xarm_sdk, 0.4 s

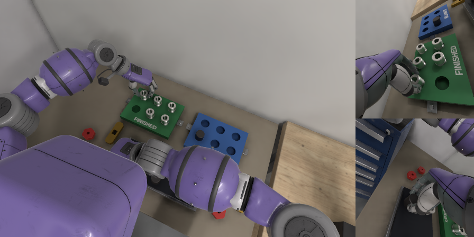R 392 98 65, 0 0 -100, 17 98 0, 23, tips 15 26 125, 24 64 126, 6 64 125, -10 43 56. L 653 188 44, 1 -1 -100, -48 88 -2, 22, tips 15 -28 124, 23 -66 125, 6 -66 125, -10 -43 56. Camera 262 -84 709, 46 15 -87, 42 -91 7
right.set_servo_cartesian([391.8, 97.7, 65.2, 179.9, 0.0, 170.1])
right.set_gripper_position(201)
right.move_thumb(15.3, 26.0, 124.7)
right.move_index(23.8, 63.6, 125.5)
right.move_middle(6.0, 63.8, 125.3)
right.move_ring(-9.9, 43.2, 56.1)
left.set_servo_cartesian([653.0, 188.1, 44.4, -179.0, 0.1, -151.6])
left.set_gripper_position(199)
left.move_thumb(14.8, -28.5, 123.7)
left.move_index(23.4, -65.6, 125.1)
left.move_middle(5.8, -66.3, 125.0)
left.move_ring(-10.0, -43.1, 55.8)

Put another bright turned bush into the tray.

right.set_servo_cartesian([391.8, 98.1, 65.5, 179.9, 0.0, 170.0])
right.set_gripper_position(67)
right.move_thumb(17.3, 41.2, 121.2)
right.move_index(22.9, 55.8, 122.9)
right.move_middle(5.5, 57.0, 122.3)
right.move_ring(-9.9, 42.8, 56.1)
left.set_servo_cartesian([653.1, 188.1, 39.8, -178.4, -0.1, -152.1])
left.set_gripper_position(68)
left.move_thumb(16.1, -38.4, 120.6)
left.move_index(22.5, -59.5, 123.9)
left.move_middle(5.9, -61.1, 123.4)
left.move_ring(-10.0, -43.2, 55.8)
